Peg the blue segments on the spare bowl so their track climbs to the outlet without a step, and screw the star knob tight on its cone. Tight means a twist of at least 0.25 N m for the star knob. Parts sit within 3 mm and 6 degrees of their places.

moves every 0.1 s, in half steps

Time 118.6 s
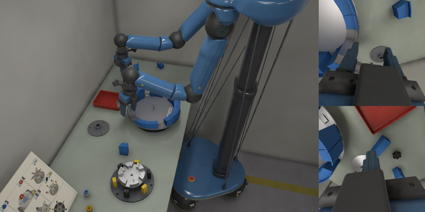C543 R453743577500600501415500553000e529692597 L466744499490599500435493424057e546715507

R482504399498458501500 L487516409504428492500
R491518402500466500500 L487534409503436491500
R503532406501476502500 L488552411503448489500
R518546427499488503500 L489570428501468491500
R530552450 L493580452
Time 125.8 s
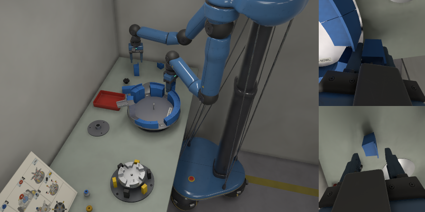C543 R466763647501600500599499511056e543703626 L523764572500600500556500583039e567717506

hold
L500498500
L499498496
R496498495500494500500 L491498486
R494504494500488500500 L483498474
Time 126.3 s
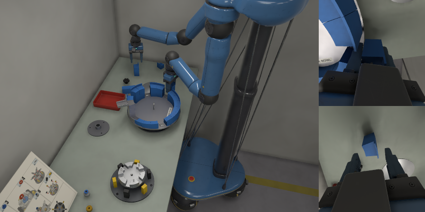C543 R466763646500600500599500513056e543703626 L523764571500600500556500583039e567717506

R496528495500490500500 L479500467498500501500
R499552498 L479502467
R500568500 L483502474
R500570500 L488502483
R500560500 L492506490
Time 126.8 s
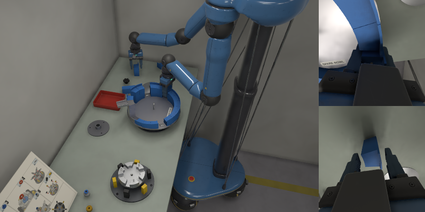C543 R466777646501600500598499518056e541702626 L518765564500600499556500583039e569717504

R500542500501500502460 L496510495
R500520500501500502460 L499512498
R502506499500500500460 L501512497
L502512499
R500498500500500500460 L500510500
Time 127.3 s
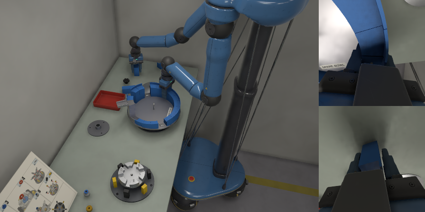C543 R466783646501600500598499518040e539701627 L517768563500600499555500583039e570716504

R500498500500500500460 L500506500
L500506500500500500500
hold
hold
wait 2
R497488503 L500504500500500500517
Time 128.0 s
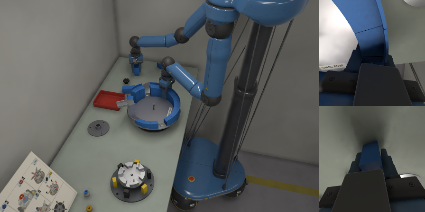C543 R466783646501600500598499518039e539701627 L517768563500600500555500583039e570716503

R490476509 L500500500
R480458521500498500500
R469442533500492500500
R461436542500482500500
R459440547500476500500 L500494500
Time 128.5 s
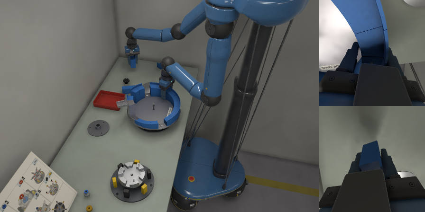C543 R458769654500600500596500527039e534696630 L517768563500600500555500583056e570716503

R461448542500478500500 L500476500
R469458535500482500500 L498452501503500501500
R479470526500488500500 L490418508508500506500
R486480515 L478396518512498511500
R494490506 L459404530509492516500
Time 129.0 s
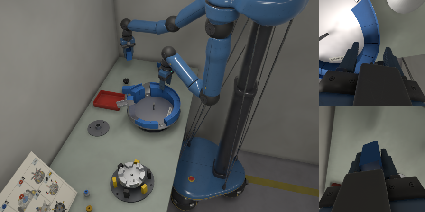C543 R451761661500600500592500538039e526687636 L513748566494600506554498584056e568717505

L440428543504482520506
L419464556499470521500
L407498562495460525500
L404520561492452526500
L405530558490448528500
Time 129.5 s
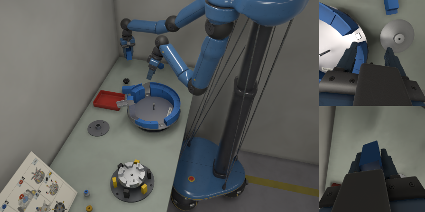C543 R451761662500600500592500538039e525687636 L490745581471596496521511597062e555715522

R500498500500498500500 L407534558497450535500
L408540560502456539500
L414556558508464537500
L423572553511472532500
L442586540506484519500
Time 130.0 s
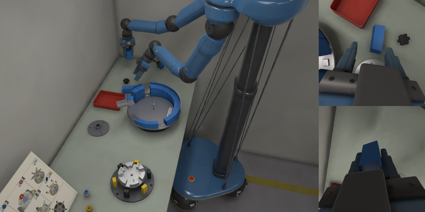C543 R451761662500600500592500539039e525687636 L467760597447583484482508598062e544709539

L463592527
L481574513503500501500
L495548504
L502524499
hold
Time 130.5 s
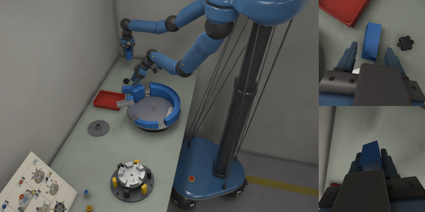C543 R451761662500600500592500539039e525687636 L463774599446583484481507598062e539705546

hold
hold
R500500500 L500502500500500500504
L496506501498500501500
L489522497
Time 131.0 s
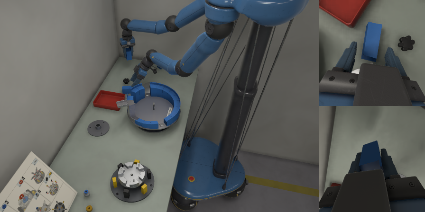C543 R451761662500600500592500539039e525687636 L462775599446582483481507598066e539704546

L481538494
L477546493
L479542494
L486530496
L491518497
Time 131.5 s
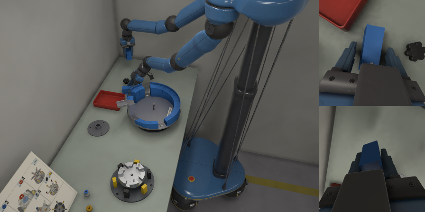C543 R451761662500600500592500539039e525687636 L457786598446582483481508598066e532698552

L497508499
L500502500
hold
L501500497500500500460
L500500500500500500460
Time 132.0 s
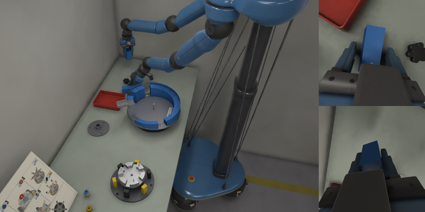C543 R451761661500600500592500539039e525687636 L457787597446582483481507598066e531697553

L500500500500500500460
hold
L502498499500500500460
L502498499500500500460
L502498499500500500490
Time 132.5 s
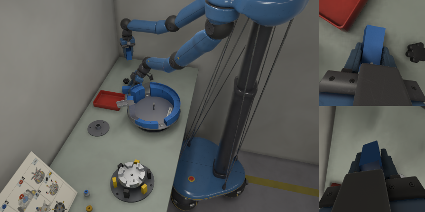C543 R451761661500600500592500539039e525687636 L457787597446582483481507598044e531697553

L500498500500500500490
L500500500500500500490
hold
hold
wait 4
L503484501
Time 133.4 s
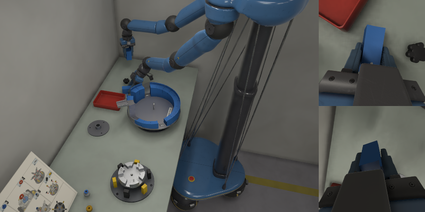C543 R451761662500600500592500539039e525687636 L457786598446582483481508598044e531697553

L504466507
L516450522501500497500
L530442539504498492500
L544450557510496480500
L557464570517494467500
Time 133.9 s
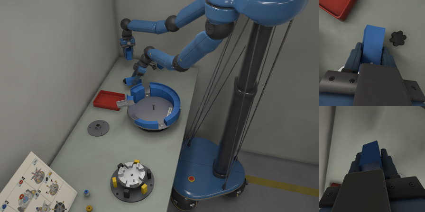C543 R451761661500600500592500539039e525687636 L465774608456589488480504598044e535700551

L560476575522492459500
L562482574526492451500
L566484567527490447500
L571484557526490445500
L578482544526490443500
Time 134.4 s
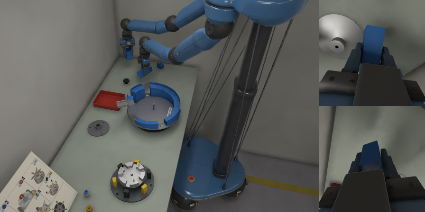C543 R451761662500600500592500539039e525687636 L483769626501600508471492595044e529693558

L583480534524490444500
L587480520523490442500
L588478505521490441500
L589476490521490441500
L587478478519490443500
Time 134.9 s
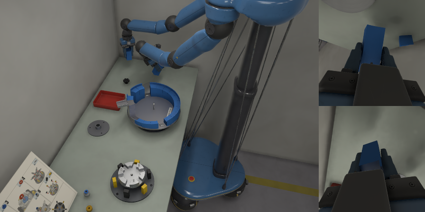C543 R451761662500600500592500539039e525687636 L507763628549582529458493590044e528696553

L591484468516492446500
L589492464514494451500
L582510467510496461500
L568532471508496472500
L548552478504498486500
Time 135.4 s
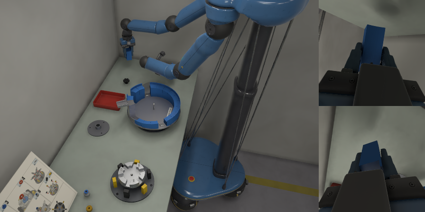C543 R451761661500600500592500539039e525687636 L528766620572557539453499588044e536705541

L527560487501500496500
L511548494
L504530499
L502514499
hold
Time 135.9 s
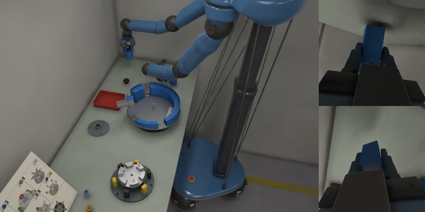C543 R451761662500600500592500539039e525687636 L531776619573556539453500588044e535704543

L499498498
hold
hold
hold
L500502500498500501500
L500504500499500503500
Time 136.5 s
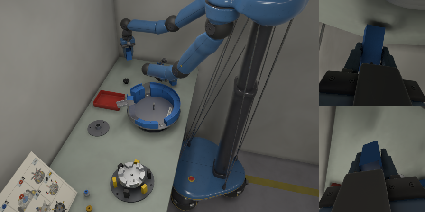C543 R451761662500600500592500539039e525687636 L531776618573557539453500588044e535704543

L503504501499500504500
L502504499
L502506499
L500508500
L500508500
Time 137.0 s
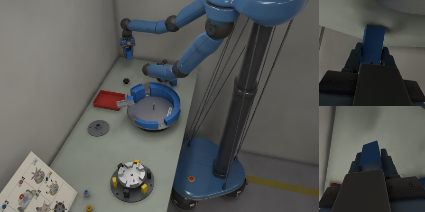C543 R451761661500600500592500539039e525687636 L531778619572558539453500588044e534704544

L500508500
hold
L499502498498500501522
hold
L502500499
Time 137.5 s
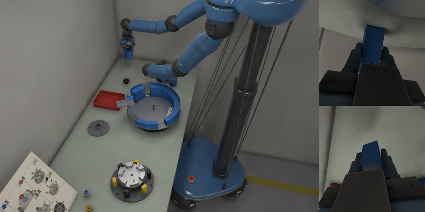C543 R451761661500600500592500539039e525687636 L531779619572558538453500588049e534703545

hold
L500500500
hold
L499496498
L492488494
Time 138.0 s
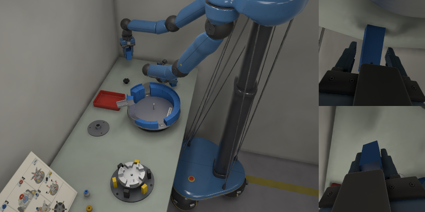C543 R451761662500600500592500539039e525687636 L530778618572558538453500588066e534703544

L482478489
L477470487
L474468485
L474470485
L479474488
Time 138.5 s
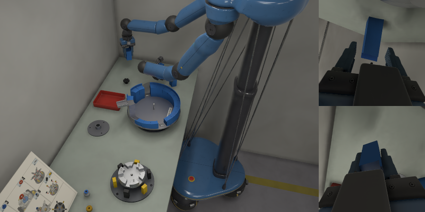C543 R451761661500600500592500539039e525687636 L524770615572558538453500588066e534705540

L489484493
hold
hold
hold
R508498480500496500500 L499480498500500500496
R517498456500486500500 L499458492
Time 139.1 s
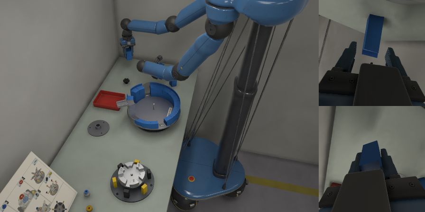C543 R452761660500600500592500540039e526688635 L523767614572558538453500588066e534706539

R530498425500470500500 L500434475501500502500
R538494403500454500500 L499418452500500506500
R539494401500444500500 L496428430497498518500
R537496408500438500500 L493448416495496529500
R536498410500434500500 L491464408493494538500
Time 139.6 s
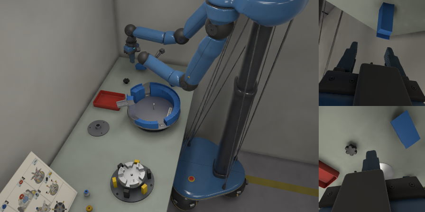C543 R461759637499600500566500575000e540702622 L521750600562568539451495587062e546713525

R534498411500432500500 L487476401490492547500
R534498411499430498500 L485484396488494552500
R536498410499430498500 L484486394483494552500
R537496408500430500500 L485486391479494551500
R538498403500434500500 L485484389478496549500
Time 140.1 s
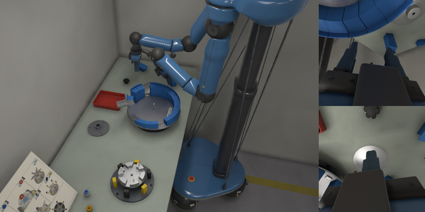C543 R471759612499600500505500600000e550708613 L517744571520593531451483585062e566717508

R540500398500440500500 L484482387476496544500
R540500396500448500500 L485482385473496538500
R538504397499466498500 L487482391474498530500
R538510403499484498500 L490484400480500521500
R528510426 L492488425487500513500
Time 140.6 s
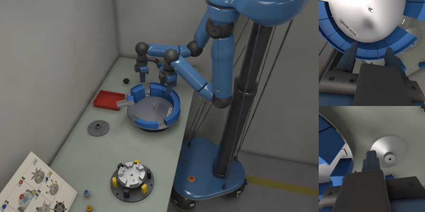C543 R481760583500600501465499594000e558711605 L514739541489599511454485588062e583714498

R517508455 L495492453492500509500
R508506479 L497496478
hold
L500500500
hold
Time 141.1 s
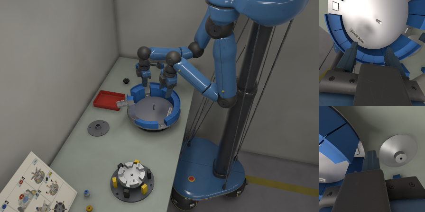C543 R484761577500600501465499594000e559711603 L513738535485599508455486588062e587713498

R500498500500500500540
R500482500500500500540
R500460500500500500540
R501436502499500503540
R500422506499500503540
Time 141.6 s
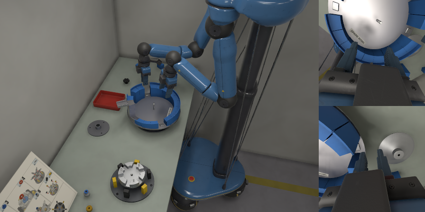C543 R484753577499600500465499594032e558711603 L513738535485599508455486588062e587713497

R497440530501502504530
R497470560504508507500
R497506587508520512500
R494530605511530515500
R493542612514538523500
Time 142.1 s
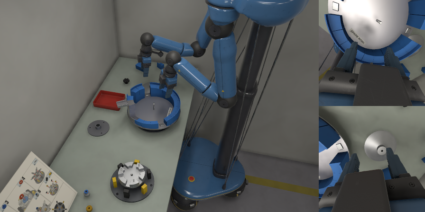C543 R483748595490599506479492597062e563713608 L513738535485599508455486588062e587713497

R491546608516542530500
R492548604514546535500
R491546602512546538500
R491544602509546541500
R491544602506544544500
